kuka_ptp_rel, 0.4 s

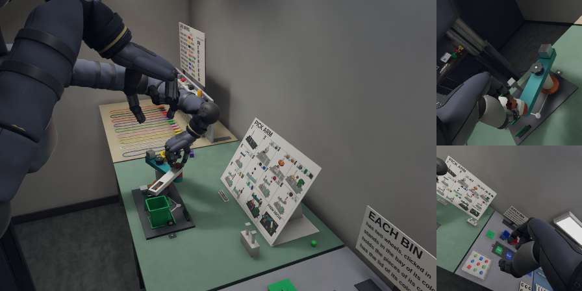R joints 94 69 -44 119 92 -104 37, 420 -301 557, 0 0 -100, 98 19 0, 23, tips 14 21 124, 15 74 125, 6 43 74, -10 40 66, -21 39 59. L joints 74 22 -87 71 106 -108 -130, 474 131 190, -4 0 -100, 100 -3 -4, 10, tips 17 -29 124, 16 -64 126, 7 -45 62, -10 -43 56, -22 -42 51. Torso joints 818. Base. Camera 426 -872 788, 17 87 -47, 98 -18 1

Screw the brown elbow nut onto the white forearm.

R: PTP_REL {A1 0.00, A2 0.07, A3 0.03, A4 0.03, A5 0.04, A6 0.02, A7 -0.01}
R: GRIP(23.2)
L: PTP_REL {A1 -0.01, A2 0.01, A3 0.02, A4 0.08, A5 0.00, A6 0.01, A7 0.07}
L: GRIP(18.0)
L: SET_thumb({thumb_x -0.5, thumb_y 8.2, thumb_z 0.6})
L: SET_index({index_x -0.4, index_y -8.2, index_z 0.6})
L: SET_middle({middle_x 0.0, middle_y 0.4, middle_z 1.9})
L: SET_ring({ring_x 0.3, ring_y 0.4, ring_z 1.8})
L: SET_little({little_x 0.3, little_y 1.0, little_z 1.0})
